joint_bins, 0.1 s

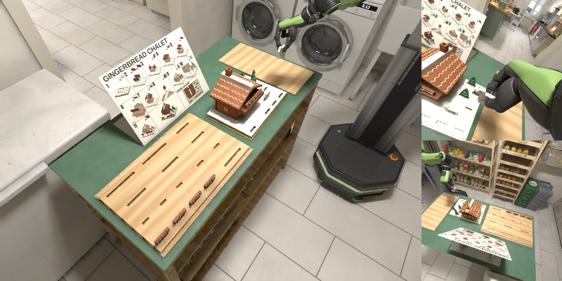R joints 18 37 88 -94 84, 506 -504 231, 16 0 -99, 1 -100 0, 4, tips 15 35 124, 24 54 125, 7 53 126, -10 43 56. Torso joints 921. Base. Camera 1433 -138 836, -49 -39 -78, -61 79 -1

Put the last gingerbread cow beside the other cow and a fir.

128 128 126 129 125 0 128 128 128 128 128 128 128 128 128 128 128 128 128 128 128 128
